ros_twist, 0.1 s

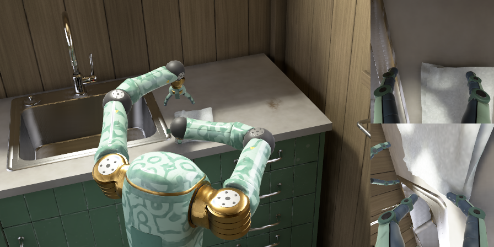R 438 216 940, 63 51 -58, -45 -36 -81, 36, tips 0 -24 97, 0 23 97. L 580 295 957, 34 20 -92, 50 -86 0, 83, tips 0 50 96, 0 -49 97. Camera -764 -604 1856, 71 47 -52, 51 -86 -7

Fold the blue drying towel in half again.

right_twist: {linear: {x: 0.000, y: 0.000, z: 0.000}, angular: {x: 0.00, y: 0.00, z: 0.00}}
right_gripper: {position: 0.044}
right_thumb: {thumb_x: 0.000, thumb_y: 0.000, thumb_z: 0.000}
right_index: {index_x: 0.000, index_y: 0.000, index_z: 0.000}
left_twist: {linear: {x: 0.015, y: -0.020, z: 0.011}, angular: {x: -0.05, y: -0.07, z: -0.09}}
left_gripper: {position: 0.083}
left_thumb: {thumb_x: 0.000, thumb_y: 0.000, thumb_z: 0.000}
left_index: {index_x: 0.000, index_y: 0.000, index_z: 0.000}
